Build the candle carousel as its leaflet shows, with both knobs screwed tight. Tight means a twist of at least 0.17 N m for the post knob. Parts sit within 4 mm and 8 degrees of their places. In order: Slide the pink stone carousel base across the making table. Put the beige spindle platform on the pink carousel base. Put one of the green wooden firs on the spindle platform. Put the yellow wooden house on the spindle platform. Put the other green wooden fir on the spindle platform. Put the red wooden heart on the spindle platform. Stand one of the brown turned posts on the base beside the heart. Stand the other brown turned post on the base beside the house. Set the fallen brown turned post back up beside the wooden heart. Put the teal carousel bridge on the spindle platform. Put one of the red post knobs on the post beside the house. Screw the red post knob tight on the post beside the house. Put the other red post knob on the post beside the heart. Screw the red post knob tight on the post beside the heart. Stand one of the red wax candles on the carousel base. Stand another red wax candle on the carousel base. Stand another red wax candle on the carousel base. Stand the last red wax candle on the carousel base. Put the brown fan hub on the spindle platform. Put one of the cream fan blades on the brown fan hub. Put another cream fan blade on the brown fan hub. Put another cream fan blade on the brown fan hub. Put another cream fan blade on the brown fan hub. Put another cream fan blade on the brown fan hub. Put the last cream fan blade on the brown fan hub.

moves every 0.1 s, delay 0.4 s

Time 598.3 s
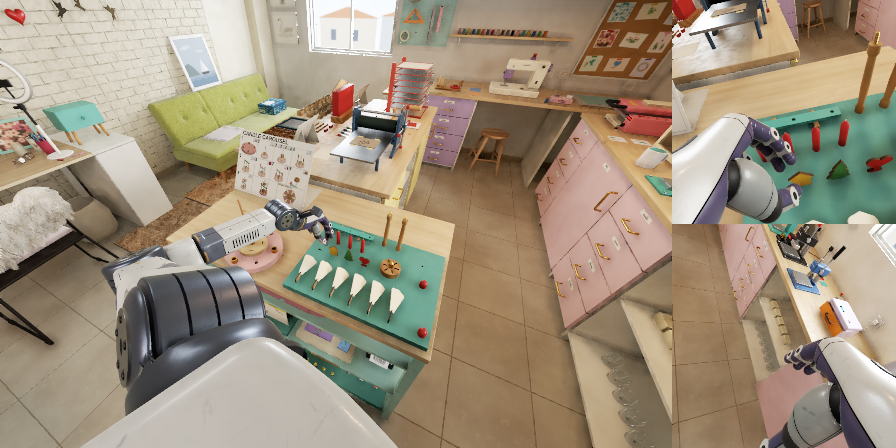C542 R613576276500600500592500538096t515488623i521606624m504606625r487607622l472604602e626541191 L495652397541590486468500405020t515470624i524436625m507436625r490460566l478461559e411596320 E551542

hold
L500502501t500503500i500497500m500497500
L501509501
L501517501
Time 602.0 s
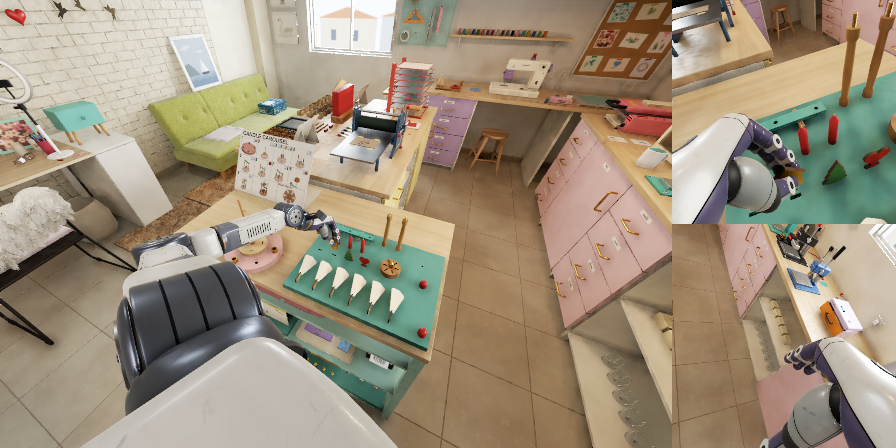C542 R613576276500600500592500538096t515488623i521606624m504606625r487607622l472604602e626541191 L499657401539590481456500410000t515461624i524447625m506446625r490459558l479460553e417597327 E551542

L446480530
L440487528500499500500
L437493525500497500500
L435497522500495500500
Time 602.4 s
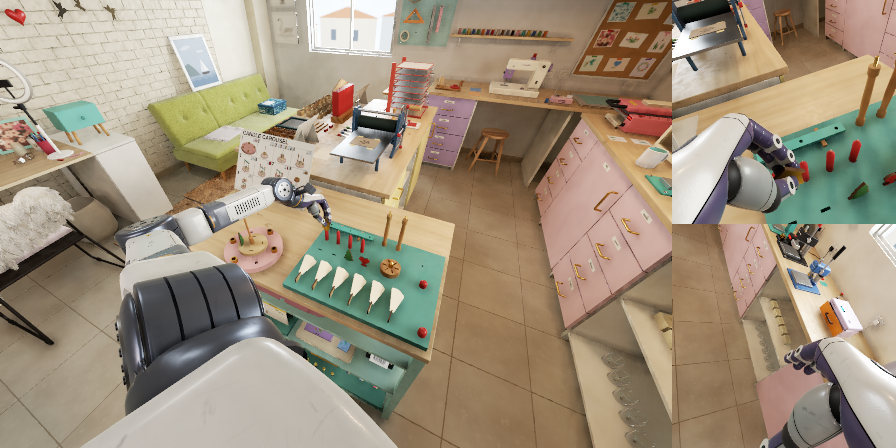C542 R613575276500600500592500538096t515488623i521606624m504606625r487607622l472604602e625541191 L489640410539590481456500410000t515461624i524447625m506446625r490458556l478459551e414588330 E551542

L435502520500493500500e500498500
L435506519501490500500e500497502
L435511517501488500500e501498502
L436515513501487500500
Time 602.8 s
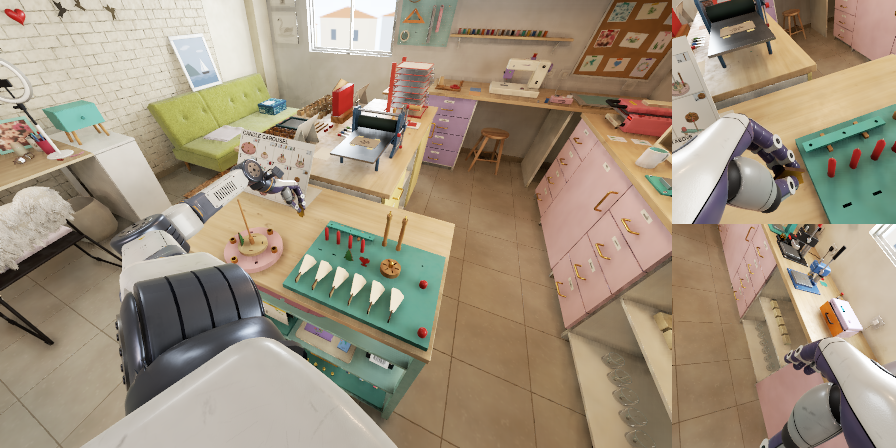C542 R613575276500600500592500538096t515488623i521606624m504606625r487607622l472604602e626541191 L465635420540590482459500409000t515461624i524447625m506446625r490457555l478458551e413588329 E551542

L440519505501485500500
L446523496501483501500
L458529485501481501500
L478531477501480501500
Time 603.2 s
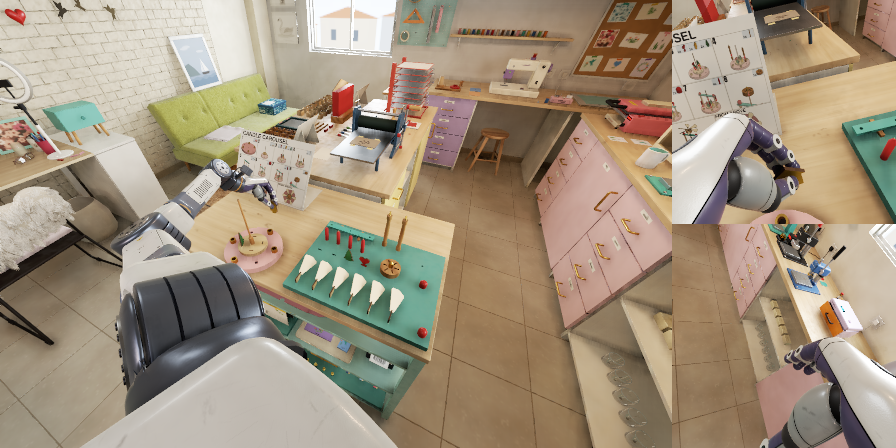C542 R613575276500600500592500538096t515488623i521606624m504606625r487607622l472604602e626541191 L439638428543590489472501404000t515461624i524447625m506446625r490457555l478458551e413587329 E551542

L493531474501483500500
L503528480501489500500e488511470
L505521488501495500500
L504512496500498500500
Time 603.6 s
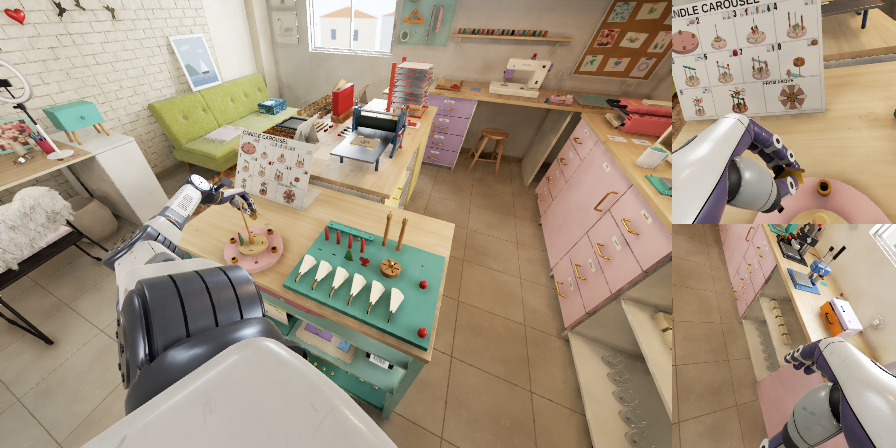C542 R613575276500600500592500538096t515488623i521606624m504606625r487607622l472604602e626541191 L420648425544590500495503400000t515461624i524447625m506446625r490457555l478458551e411591324 E551542

hold
L500500500
hold
hold
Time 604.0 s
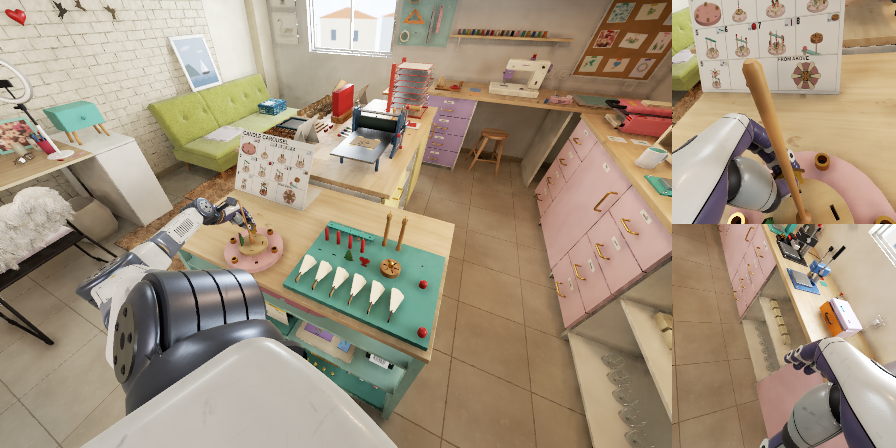C542 R613575276500600500592500538096t515488623i521606624m504606625r487607622l472604602e626541192 L420658418544590507509504400000t515461624i524447625m506446625r490457555l478458551e405597312 E551542

L500502499499497502500
L500504499498494504500
hold
L500501500
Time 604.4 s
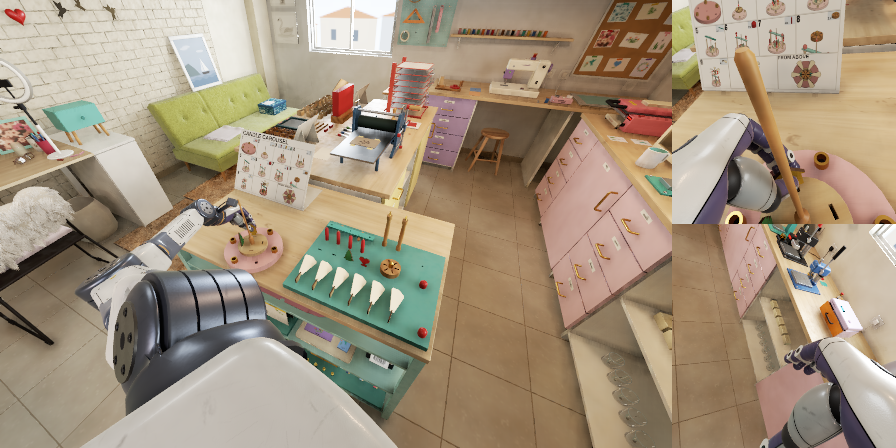C542 R613575276500600500592500538096t515488623i521606624m504606625r487607622l472604602e626541191 L420658418544590507509503401000t515461624i524447625m506446625r490457555l478458551e405597311 E551542

hold
hold
L501500500500499500500i498508497
L501501500
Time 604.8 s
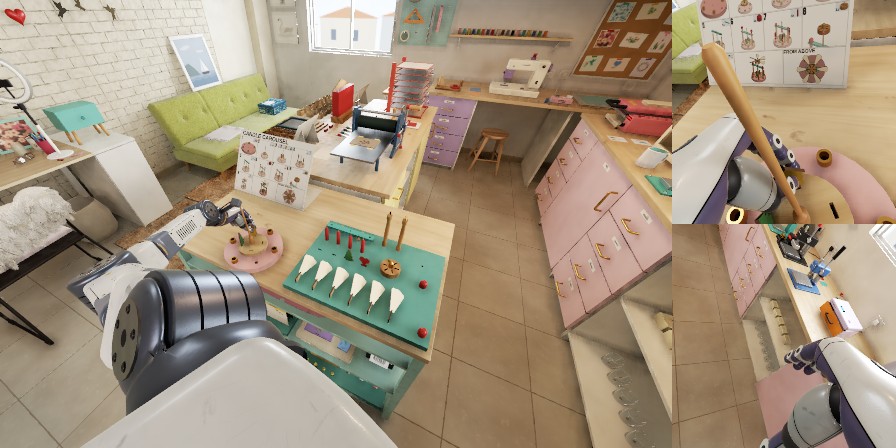C542 R613575276500600500592500538096t515488623i521606624m504606625r487607622l472604602e626541191 L420660418540591508515502401000t515461624i524447625m506446625r490457555l478458551e404595311 E551542

L501502500
L501503500
L500504500
L500505500
L500505500
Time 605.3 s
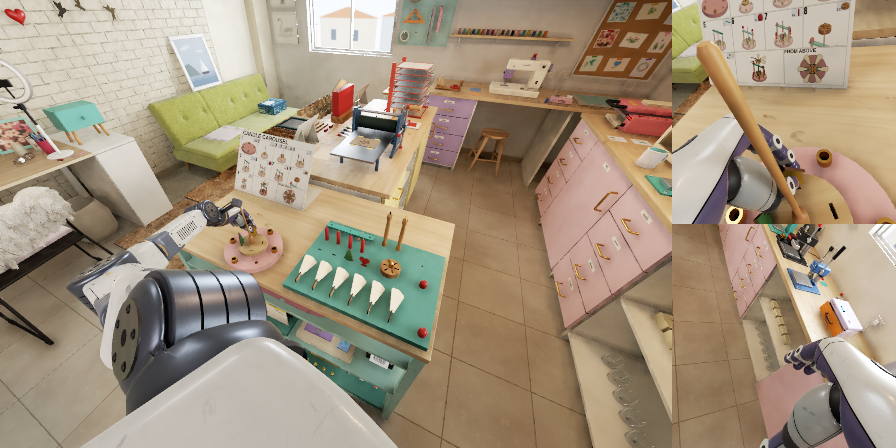C542 R613575276500600500592500538096t515488623i521606624m504606625r487607622l472604602e626541191 L420660418540591508515502401000t515461624i524448625m506446625r490457555l478458551e404595311 E551542

L500505500
L500505500
L500505500
hold
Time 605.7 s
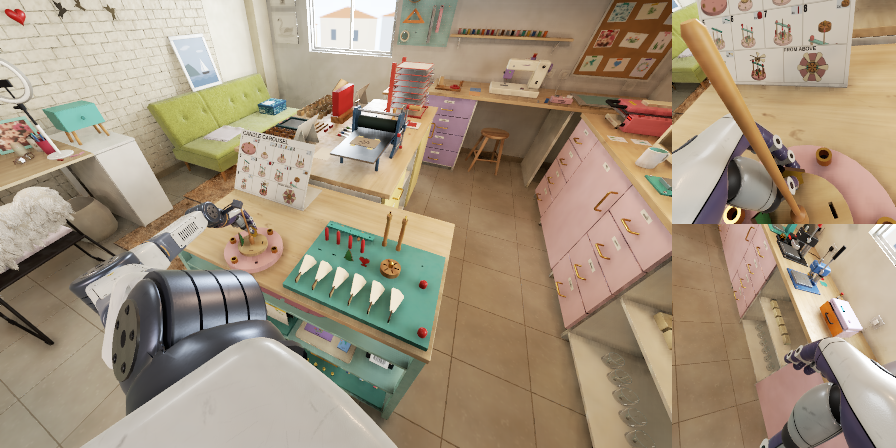C542 R613575276500600500592500538096t515488623i521606624m504606625r487607622l472604602e626541191 L420661418540591508516502401000t515461624i524448625m506446625r490457555l478458551e404595311 E551542

L499502500
hold
hold
hold
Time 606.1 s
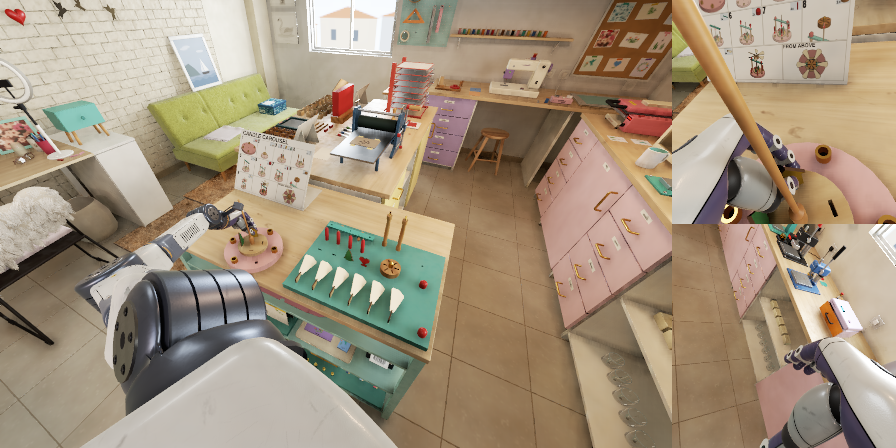C542 R613575276500600500592500538096t515488623i521606624m504606625r487607622l472604602e626541191 L420663418540591508515502401000t515461624i524448625m506446625r490457555l478458551e405597311 E551542

L498501499500493500500
L496501498500485500500
L494501496500480500500e491495490
L494501496500478500500e498509486
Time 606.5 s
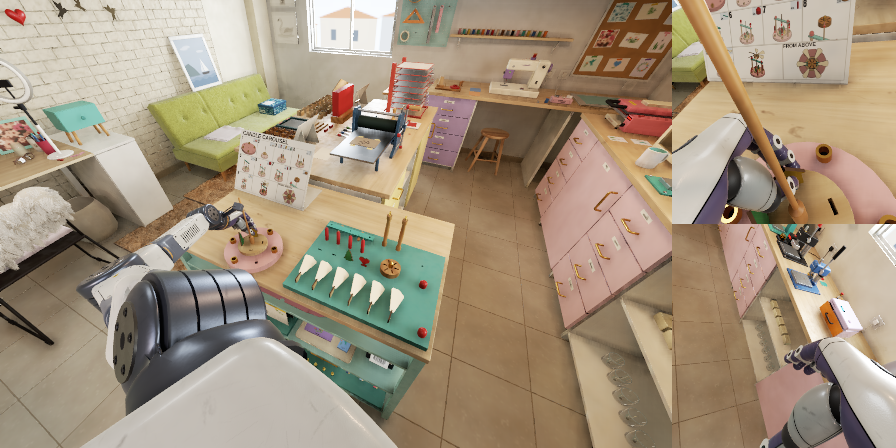C542 R613575276500600500592500538096t515488623i521606624m504606625r487607622l472604602e626541192 L420664418540591508515502401000t515461624i524448625m506446625r490457555l478458551e405597312 E551542

L494501495500475500500e506524482
L493502494500471500500e513533481
L493502493500468500500
L493502492500467500500
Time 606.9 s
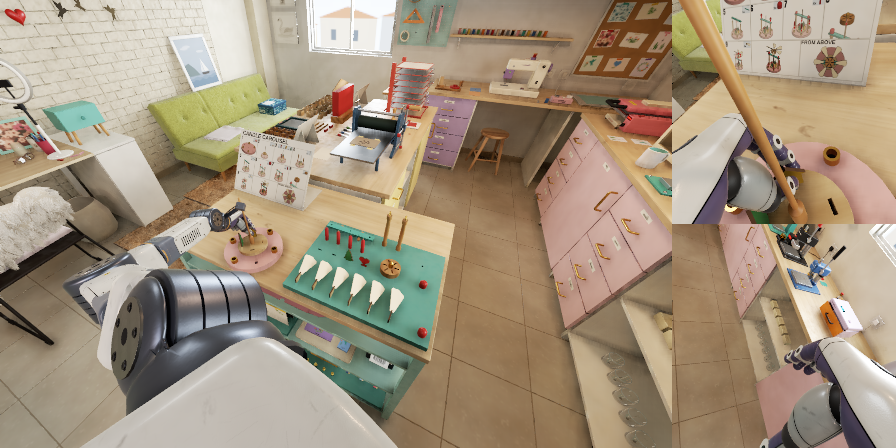C542 R613575276500600500592500538096t515488623i521606624m504606625r487607622l472604602e626541192 L419664418538591515531502405000t515461624i524448625m506446625r490457555l478458551e403594309 E551542

L494502491500467500500
L495502490500467500500
L497502490500468500500e526522504
L499502490499468500500i497509497m500507497e525517509
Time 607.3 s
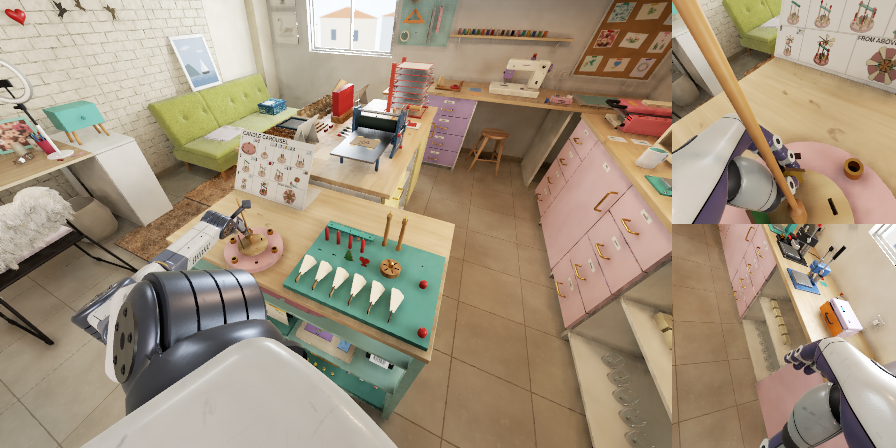C542 R613575276500600500592500538096t515488623i521606624m504606625r487607622l472604602e626541192 L416664416530591528564502423000t515461624i524448625m506446625r490457555l478458551e407606302 E551542

L500501490499468500500e527515513
L501501490499467500500e529513516
L502502491499470500500e527510517
L503502493499476500500e522506516
